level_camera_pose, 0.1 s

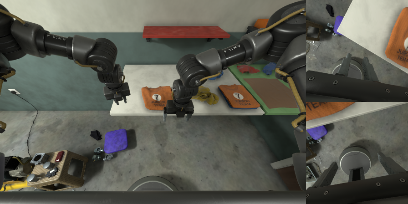R 118 477 308, 0 100 1, 100 0 1, 105. L -172 441 394, -6 98 19, 95 -1 31, 30. Base. Head 0 49. Camera 1394, 0 75 66, 100 0 0
R530619327500600501600500501105 L457610348494598519595499531030 B500500500 E500500

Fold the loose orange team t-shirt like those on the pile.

R530620328500600500600500501105 L457611350494598519595499531030 B536500500
